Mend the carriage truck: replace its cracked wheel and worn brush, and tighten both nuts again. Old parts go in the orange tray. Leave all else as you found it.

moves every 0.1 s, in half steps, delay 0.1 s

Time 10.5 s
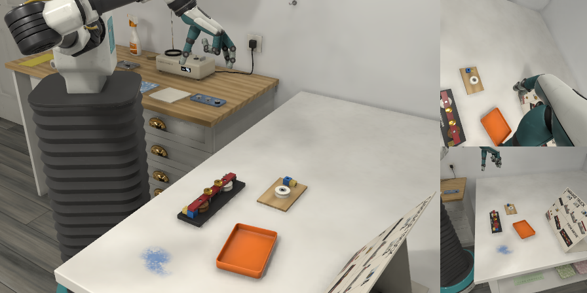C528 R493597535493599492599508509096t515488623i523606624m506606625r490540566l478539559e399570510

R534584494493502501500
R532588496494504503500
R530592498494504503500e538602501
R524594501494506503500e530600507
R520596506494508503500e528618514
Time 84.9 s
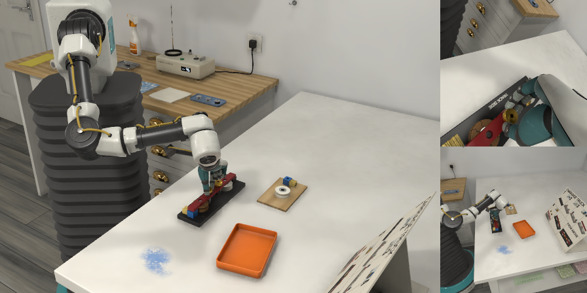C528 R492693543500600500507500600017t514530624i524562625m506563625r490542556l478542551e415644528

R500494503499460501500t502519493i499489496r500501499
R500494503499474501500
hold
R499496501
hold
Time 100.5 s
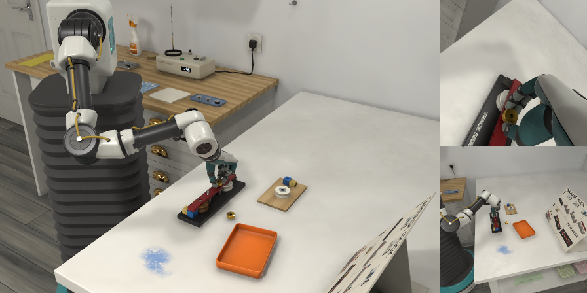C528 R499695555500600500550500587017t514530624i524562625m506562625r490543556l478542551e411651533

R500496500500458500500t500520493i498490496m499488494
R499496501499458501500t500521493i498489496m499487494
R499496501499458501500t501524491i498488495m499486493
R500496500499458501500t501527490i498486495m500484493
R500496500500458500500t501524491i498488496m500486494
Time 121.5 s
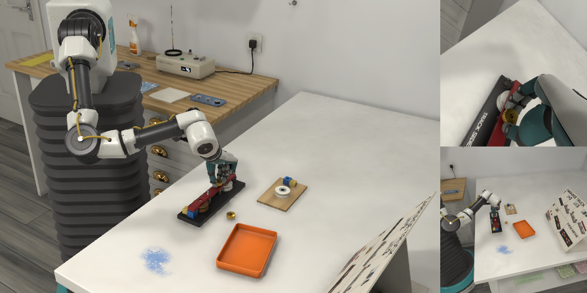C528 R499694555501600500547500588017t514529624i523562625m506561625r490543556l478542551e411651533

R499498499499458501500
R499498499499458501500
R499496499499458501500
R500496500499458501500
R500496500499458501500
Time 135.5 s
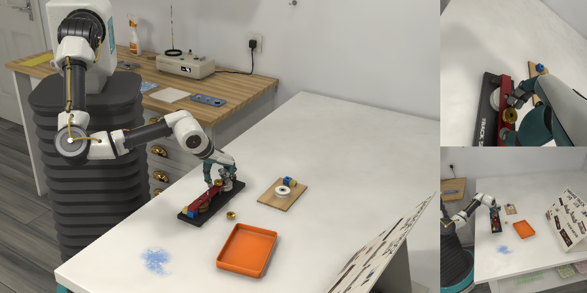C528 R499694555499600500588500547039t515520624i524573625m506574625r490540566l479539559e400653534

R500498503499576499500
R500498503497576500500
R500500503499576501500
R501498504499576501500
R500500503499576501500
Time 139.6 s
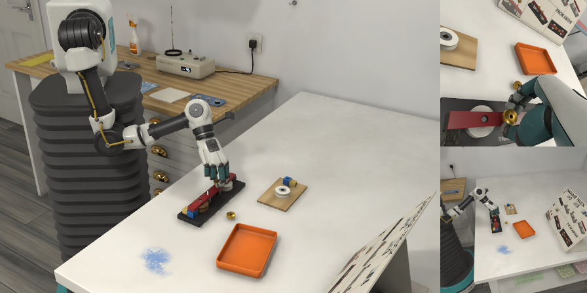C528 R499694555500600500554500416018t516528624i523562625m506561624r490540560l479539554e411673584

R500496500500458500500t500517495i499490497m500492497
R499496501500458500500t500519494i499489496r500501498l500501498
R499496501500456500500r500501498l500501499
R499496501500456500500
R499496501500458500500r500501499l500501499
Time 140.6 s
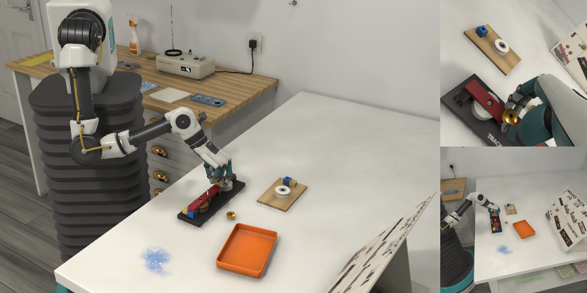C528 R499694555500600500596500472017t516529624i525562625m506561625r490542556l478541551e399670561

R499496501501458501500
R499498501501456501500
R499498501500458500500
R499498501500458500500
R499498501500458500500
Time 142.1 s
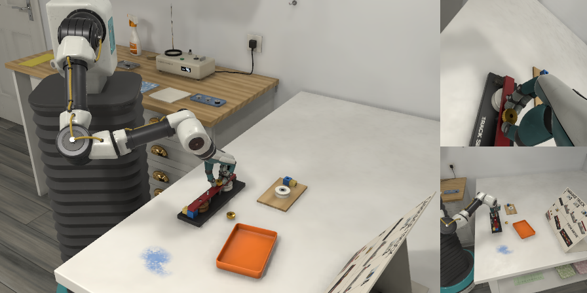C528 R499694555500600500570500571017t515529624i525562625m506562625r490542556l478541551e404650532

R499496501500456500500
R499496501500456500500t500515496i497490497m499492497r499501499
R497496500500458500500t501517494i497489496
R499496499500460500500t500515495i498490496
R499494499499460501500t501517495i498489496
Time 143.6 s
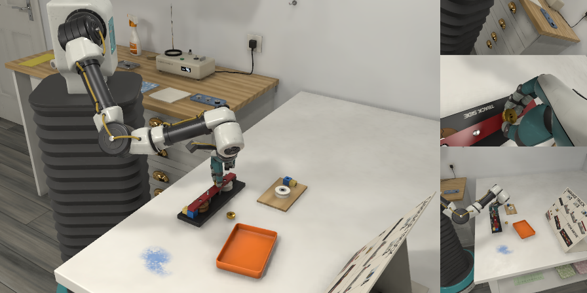C528 R499694555500600500485500599017t516530624i524562625m505562625r490543556l478542551e429653544

hold
Rt500513496i498490497m500493497
Rt500504499i499497499m500497499
Rt500499500i500501500m500501500
R499492501t500497500i500503500m500503500
Rt500495500i500504500m500504500
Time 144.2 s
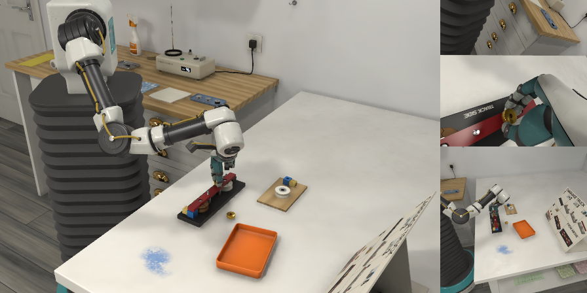C528 R499693555500600500485500599021t515529624i524564626m505564626r490543556l478542551e429653544

Rt500490500i500510499m500510499r500499504l500499504
Rt500493501i500508500l500499503
Rm501505500r500498506l501498505
Ri500501500r500499503l500500503
R499502501l500500503
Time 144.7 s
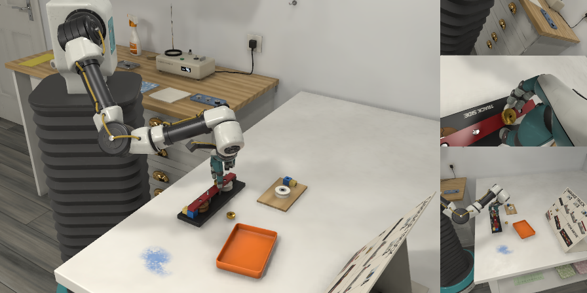C528 R499693555500600500485500599039t515520625i524574626m506574625r490541561l478540555e429653544

R499506501500504500500r500500502l500500503
R499504501500528500500l500500502
R497500503500554500500r500500502l501500501
R496496501500572500500r500500502l501500501
R496496501500576500500r500500502
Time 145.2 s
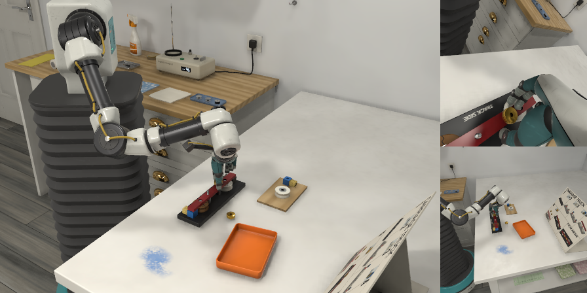C528 R499694555500600500507500600039t515520625i524574625m506574625r490541564l478540558e421652539

R499496501500576500500l500499501
R500496503499576499500
R500496503499576499500
R500496503500576497500
R500498503501576499500
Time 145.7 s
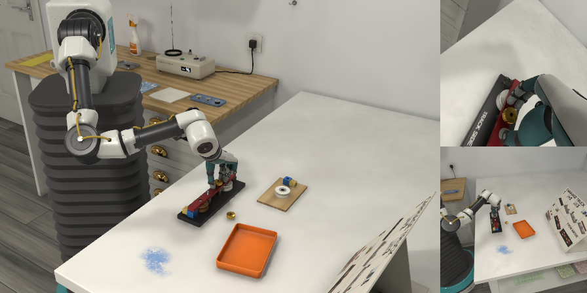C528 R499694554499600499565501576039t515520625i524574625m506574625r490540566l478539560e405650531

R499498504501574499500
R499498504500576500500
R500498503500576500500
R500500503499576501500
R500500503499576501500
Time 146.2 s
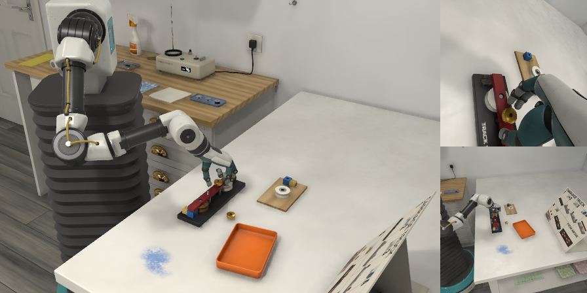C528 R499694555500600501597500523039t515520625i524574625m506574625r490540566l478539560e397659542

R500498503499576501500
R501498501499576501500
R500500503499576501500
R500500503499578501500
R499500504499576501500
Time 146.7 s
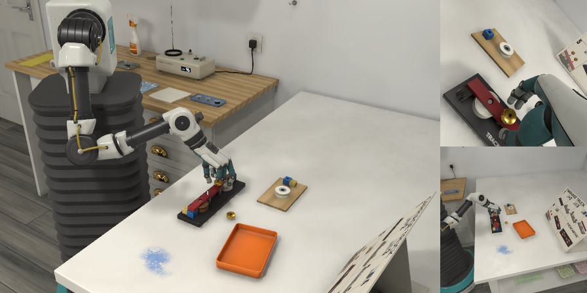C528 R499694555501600501592500461039t515520625i524574625m506574625r490540566l478539560e401671567

R500500503497576503500
R500500503499576501500
R500498503499576501500
R500498503500576503500
R501498504500576503500
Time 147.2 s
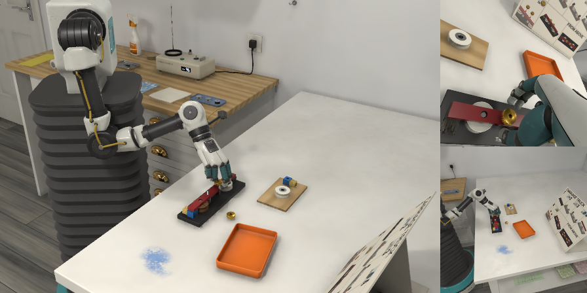C528 R499694554501600500552500414039t515520625i524574625m506574625r490540566l478539560e412673585

R501498504500576503500
R500498503499572501500
R500498503499548501500
hold
hold
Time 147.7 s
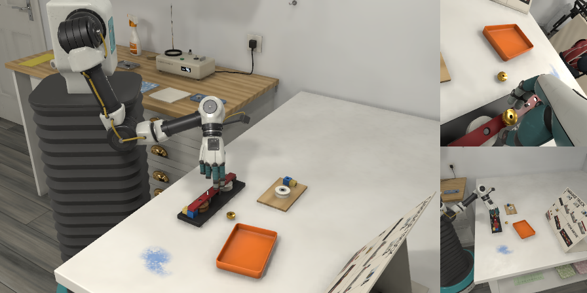C528 R499694555500600500501500400039t515520625i524574625m506574625r490540566l478539560e423670590

hold
Rt500506500i500495500m500495500
R499496501
Rt500506500i500495500m500495500
Rt500505500i500495500m500495500
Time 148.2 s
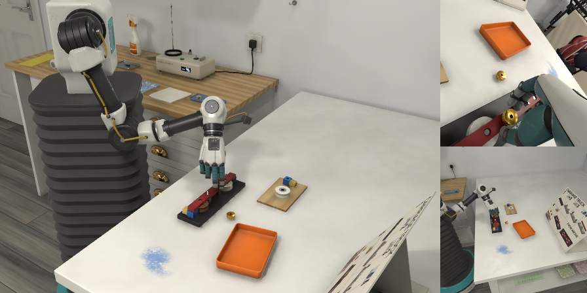C528 R499694555500600500501500400030t515525625i524569625m506569625r490540566l478539560e423670590

Rt500505500i500496500m500495500
Rt500501500i500495500m500495500
Ri500495500m500495500
Rt500500499i500495500m500495500
R499498501500498500500t500503499i499500500m500499499
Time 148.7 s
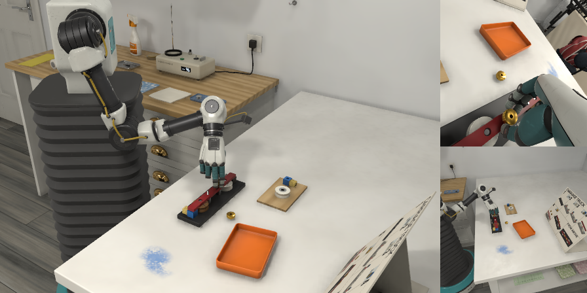C528 R499694555500600500501500400021t515526625i524563625m506562626r490540566l478539560e423670590

R500498503500484500500t501512497i499497499m500497498r500500499l501500499
R499498504500470500500t502520495i498494498m499493497r500500497l501500497
R497496503500460500500t502524493i499490497m499490496
R499496501501456499500r500500497l501500497
R500496500500456500500i498489496m500490495r500500497l501500497
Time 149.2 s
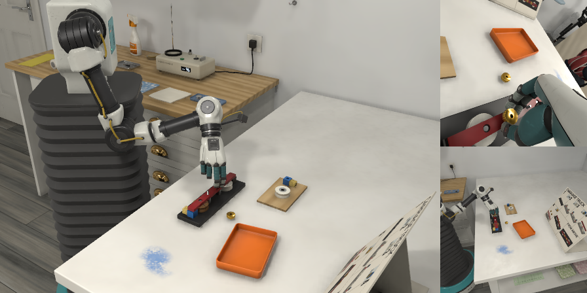C528 R499694555500600500521500402017t516530624i524562625m506561625r490540563l479539557e418672588

R500496500500458500500t500521493m500490496
R500496500500458500500r500501497l500500498
R499496501501458499500
R499496501499456499500r500501497l500501498
R499496501499456499500
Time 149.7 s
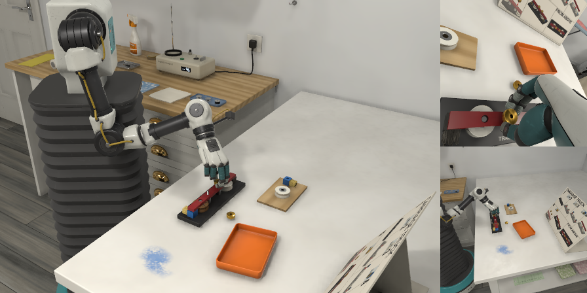C528 R499694555500600501554501416017t516529625i523562625m506561625r490541559l479539554e410673583

R499496501500458500500
R500496500500458500500t499522493r500501498l500501499
R500496500500458500500
R500496500500456500500
R499496501501456499500
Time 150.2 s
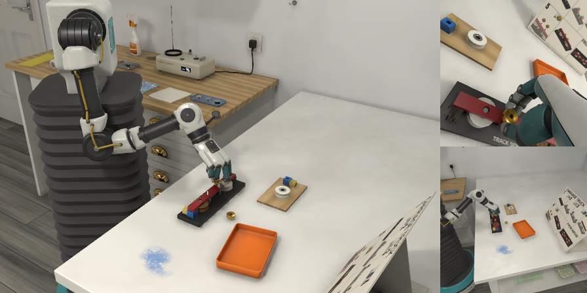C528 R499694555500600500580500440017t516529625i523562625m506561625r490542556l478541551e404673573

R499496501501456499500
R499498501500458500500t498522493i499490497m500491496r499501500l500501499
R499496501500458500500
R499496501500458500500
R499496499500458500500
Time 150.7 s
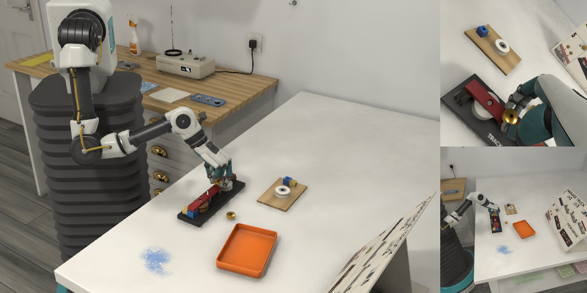C528 R499694555500600500596500472017t515530624i524562625m506562625r489543556l478542551e399669559

R500496500500458500500
R500496500500456500500
R500498500500456500500
R499498499500458500500
R500496500501458501500
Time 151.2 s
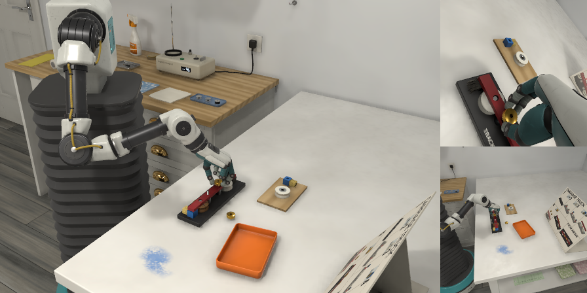C528 R499694555500600499600500508017t515530624i524562625m506562625r489543556l478542551e397662545

R500496500501458501500
R500498500500456500500
R499498501500456500500
R499498501500458500500
R500498500501458501500
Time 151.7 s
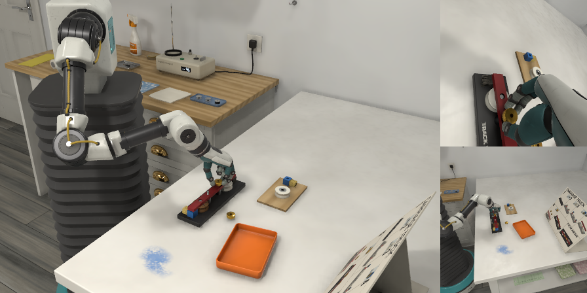C528 R499694555500600500591500543017t514530624i524562625m506562626r489543556l478542551e399654535

R500498500501458501500
R500498500501458501500
R500498500500456500500
R500496500500456500500
R500498500500456500500
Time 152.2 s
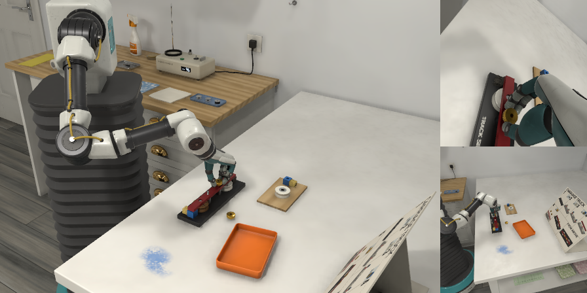C528 R499694555500600500570500572017t514530624i524562625m506562626r489543556l478542551e405650531

R500498500500458500500
R499496501500458500500
R499496501499458501500t500519493i498488496m500488495
R499494501499458501500
R499494501499458501500
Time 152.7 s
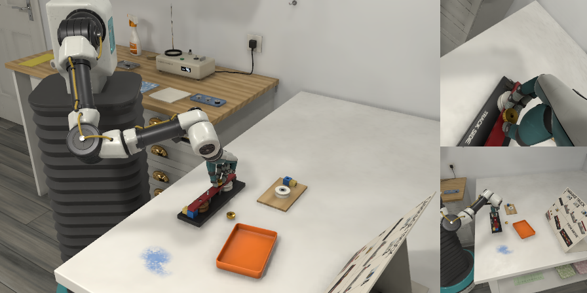C528 R499694555500600500541500591017t514530624i525562625m506563626r489543556l478542551e413651534

R499494501500458500500
R499492501500458500500
R499492501500460500500
R499490501499460501500t502520494
R499490501499458501500
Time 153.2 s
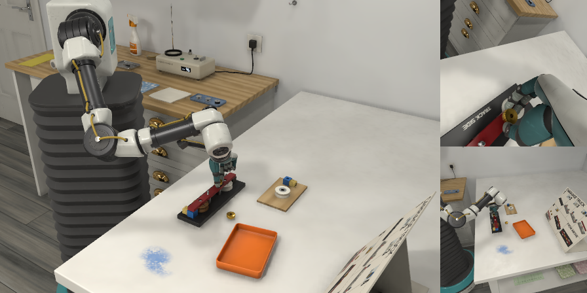C528 R499694555500600500507500600017t513530624i525562625m507562626r489543556l478542551e423653540

R499490501499460501500
R497490500500474500500
hold
hold
hold
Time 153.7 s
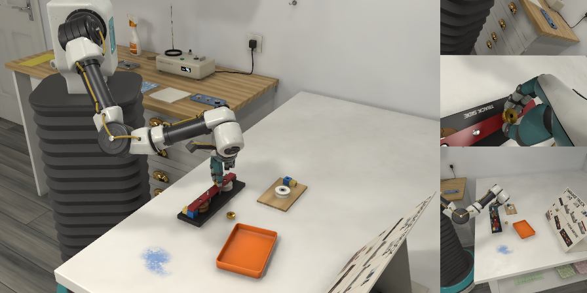C528 R499693555500600500485500599017t514530624i525562625m507562626r489543556l478542550e429653544

hold
R499492501t504520494i497489496
R499486501500504500500
R499482501500506500500
R497482503500506500500
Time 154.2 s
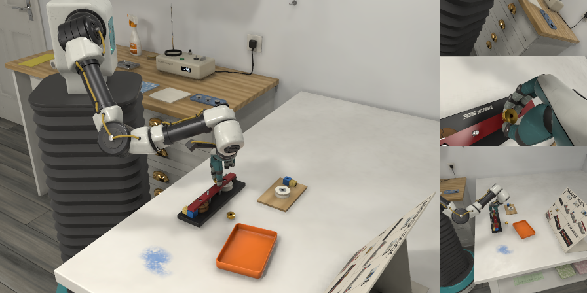C528 R499692555500600500486500599017t515529625i524562625m507562625r489543556l478542550e428652543

R497482503500504500500
R499484501500506500500
R506488497500518500500
R511494491500528500500
R515494490500536500500
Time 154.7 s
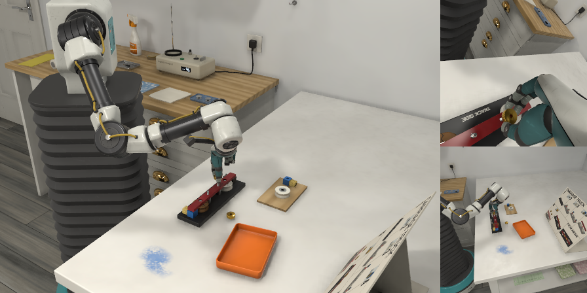C528 R500689554500600500496500600017t515529625i524562625m507561625r489543556l478542551e427651540

R515496490500536500500
R515496490499536499500
R517496489499536499500
R518496487500538500500
R517496489500536500500
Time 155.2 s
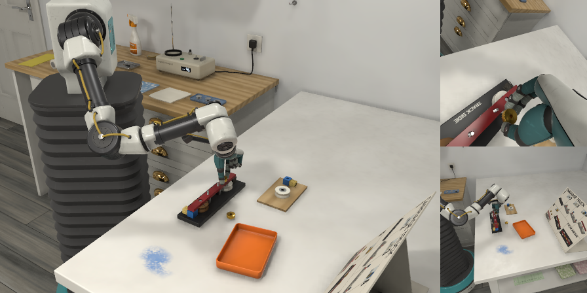C528 R504689551500600500525500597017t515529625i524562625m507561625r489543556l478542550e423649536

R517496489500536500500
R515498490499536499500
R517504489499536499500
R517510489499536499500
R518516487500536500500
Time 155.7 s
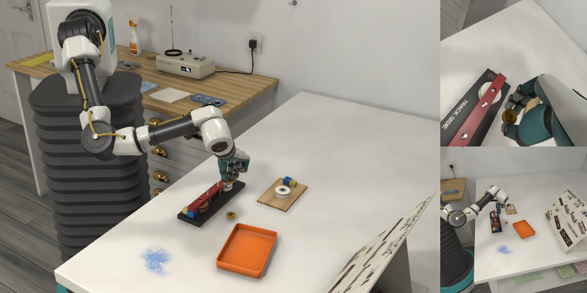C528 R508689548500600500553500585017t515529625i524562625m507561625r489543556l478542551e419649534

R520516489500536500500
R520516489500536500500
R517516489499536499500
R517518489499536499500
R517518489499536499500
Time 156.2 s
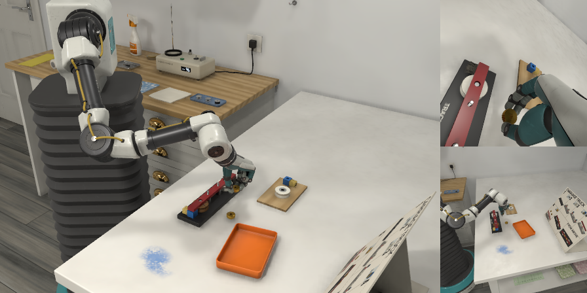C528 R513694544499600500576500565017t515529625i524562625m507561625r489543556l478542550e418652537

R517516489499536499500
R515518490500536500500
R511518494500530500500
R504518499499522499500t501521493m499490495
R499518501499518499500
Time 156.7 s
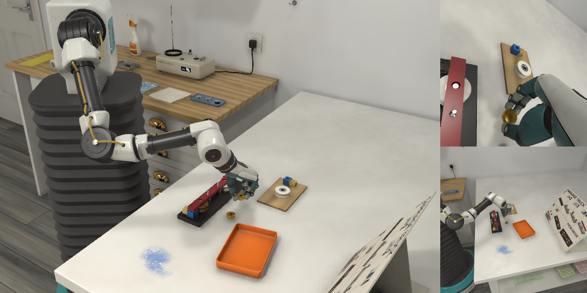C528 R517699542499600501591500541017t515529625i524561625m507561625r489543556l478542550e417656542

R497518503499518499500
R499518501500518500500
R500516503500516500500
R500514503500510500500
R500508503
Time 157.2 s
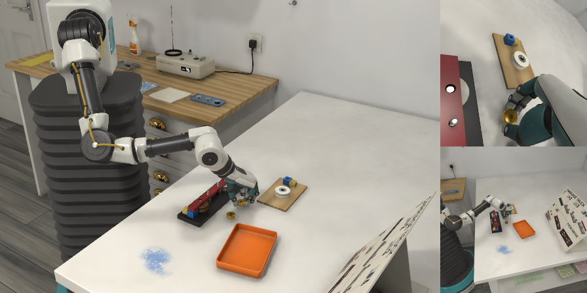C528 R517704542500600501596500528017t515529625i524561625m506561625r489543556l478542550e415659546

R500506500
R499504501
R500502503
hold
hold
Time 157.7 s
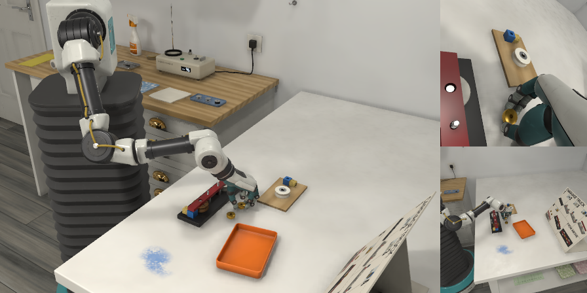C528 R517706541500600500596500527017t515529625i524561625m506561625r489543556l478542550e416660546

hold
Rt501516495i498492497m500493497
Rt500506499i499497499m500497499
Rt500499500i500501500m500501500
Rt500497500i500503500m500503500
Rt500496500i500505500m500505500
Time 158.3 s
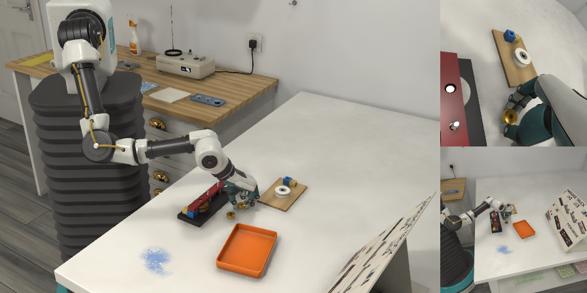C528 R517706542500600500596500527021t515527625i524563625m506563625r489543556l478542550e416660546

Rt500490499i500512500m500512500r500498503l500498504
Rt500493499i500509500m500509500r500498506l500499503
Rt500497500r500500505l501498505
Rr500500502l501499503
Rr500500502
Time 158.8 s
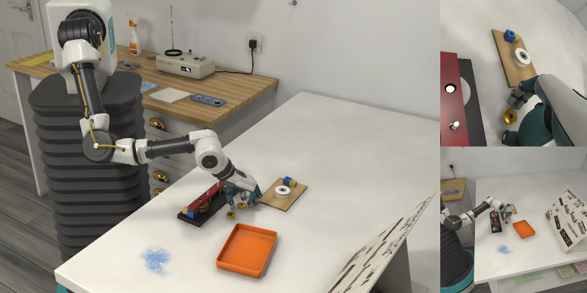C528 R517706542500600500596500527039t515519624i524574625m506574625r490541562l478540555e416660546

Rl500500502
Rr500500502
Rr500500502l500500502
hold
Rr500500502l501500502
Rr500499501
R499492501
R499482501
R499472501
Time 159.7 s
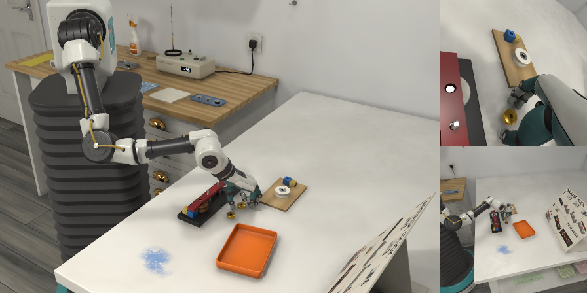C528 R517706541500600500596500527039t515520625i524574625m506574625r490540566l479539560e415660546

R499468501
R494462503500508500500
R489454506500522500500
R484448507500534500500
R483444509500538500500
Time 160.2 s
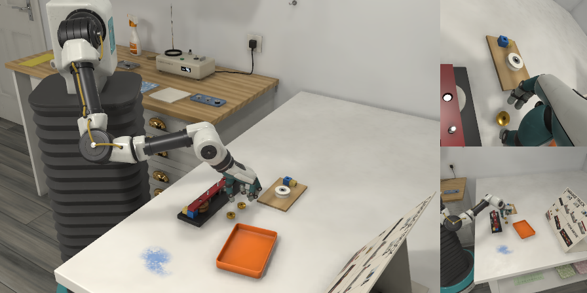C528 R516697542500600500598500519039t515520625i524574625m506574625r490540566l479539560e413659543

R477456509500538500500
R470472513499536501500
R465488516499536501500
R465494516500534500500
R465496513500534500500
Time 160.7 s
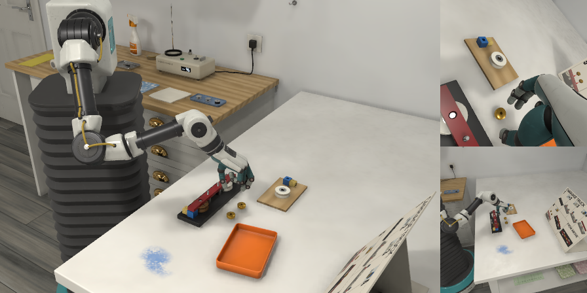C528 R509690544500600500599500487039t515520625i524574625m506574625r490540566l479539560e407662546

R463496514500534500500
R462494513499534501500
R461496514499534501500
R461494514500534500500
R461494517500534500500
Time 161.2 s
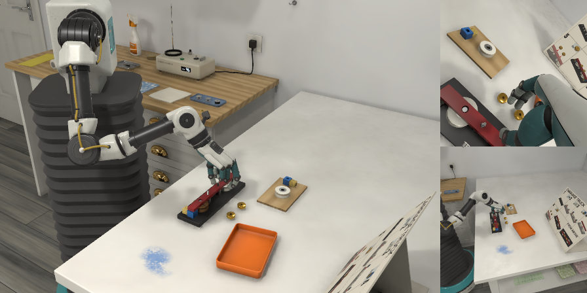C528 R500689547500600500592500460039t515520625i524574625m506574625r490540566l479539560e401667555

R469500512499528501500
R483512509
R494516506
hold
R501502501
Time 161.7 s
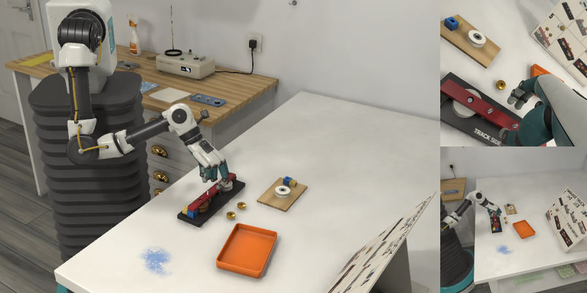C528 R495691549500600500584500446039t515520625i524574625m506574625r490540566l479539560e398670561

hold
hold
R500502503
R500510503
R500514503
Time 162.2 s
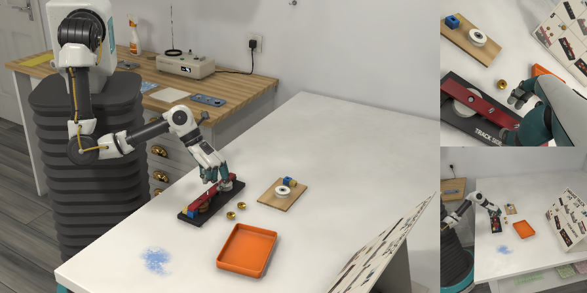C528 R495693549500600500584500446039t515520625i524574625m506574625r490540566l479539560e398670562

R500514503
R500512503
R500514503
R501512501
R501512501
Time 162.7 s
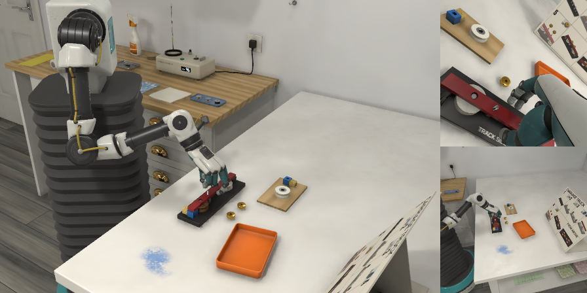C528 R495697549500600500585500447039t515520625i524574625m506574625r490540566l479539560e397670563

hold
R500502503
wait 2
Rt500506500i500495500m500495500
hold
Rt500506500i500495500m500495500
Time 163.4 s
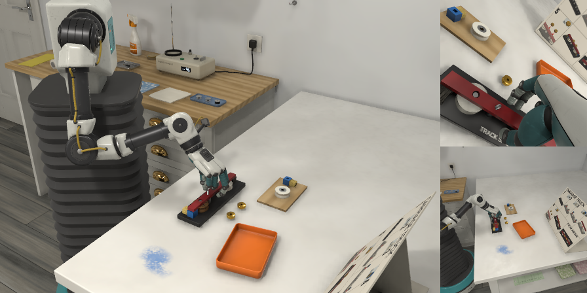C528 R495698549500600500584500447033t515523625i524571625m506571625r490540566l479539560e397670563

Rt500505500i500495500m500495500
Rt500505500i500495500m500495500
Rt500505500i500495500m500495500
Rt500505500i500495500m500495500
Rt500502499i499500500m500499500
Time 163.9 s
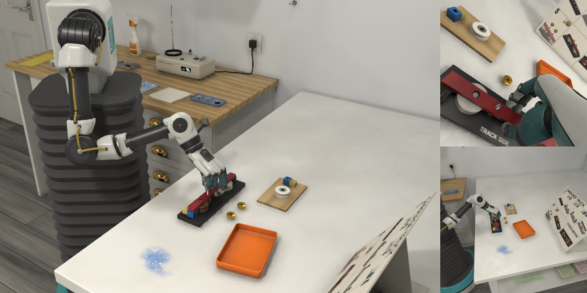C528 R495698549500600500584500447019t515529625i524564626m506564626r490540566l479539560e397670563

Rt501512496i499496498m500495497r500500499l500500499
Rt502523492i498491497m500491496r500500497l500500497
Rt503529489i498486496m499487494
Rr500500497l501500497
Ri498486495m499486494r500500497
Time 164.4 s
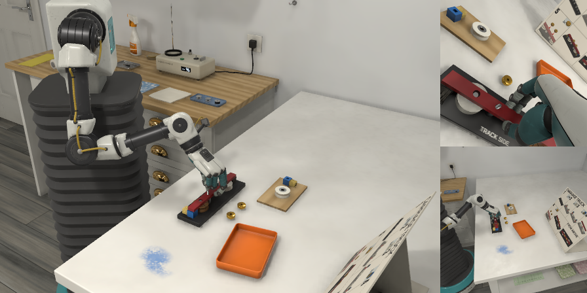C528 R495698549500600500585500447016t515532624i523563625m506563625r490540562l479539557e397670563

Rl501501498
Rr500501497l500500498
hold
Rr500501497l500500498
hold
R500494503
R499490501r500501498l500501499
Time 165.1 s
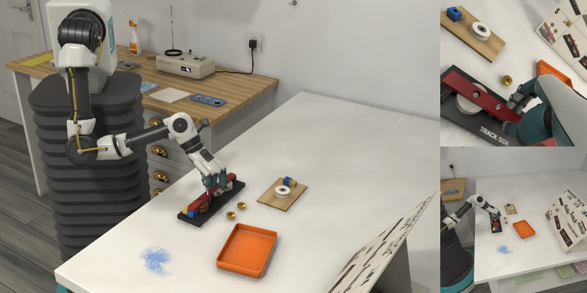C528 R495698549500600500585500447016t515532624i523563625m506563625r490541558l479540553e397670563

R501488501
R501488501
R500488503r500501499l500501499
R499486501
R499488501
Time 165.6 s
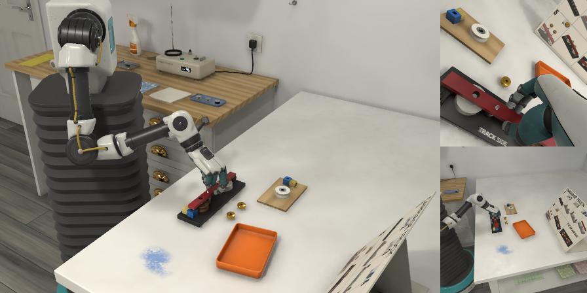C528 R495696549500600500585500447016t515532624i523563625m506563625r490542556l478541551e397670563

R500488500
hold
hold
hold
R500492503
R500488503
